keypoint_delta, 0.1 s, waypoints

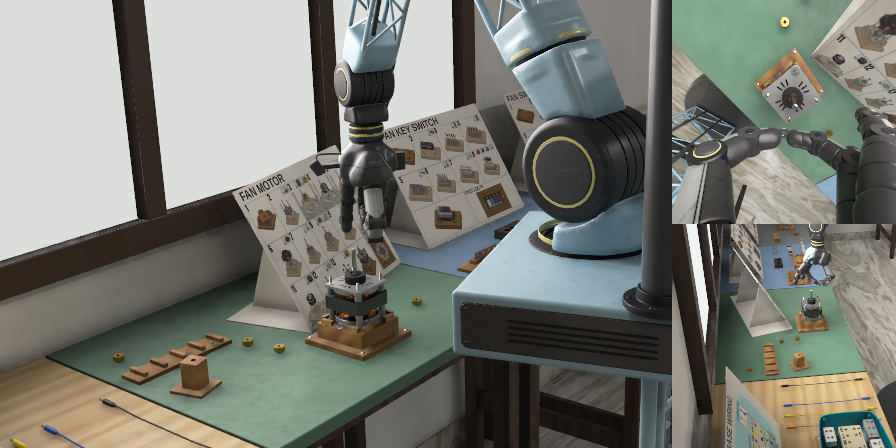R 33 527 1673, 0 100 0, -13 0 99, 6, tips 0 -16 158, 30 100 174, 0 13 160, -30 101 174. Base. Camera 1524, -2 29 96, 100 6 0

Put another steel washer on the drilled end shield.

R506514512500500506500500494t500503499i500500500m500495498r500500500 B500500500
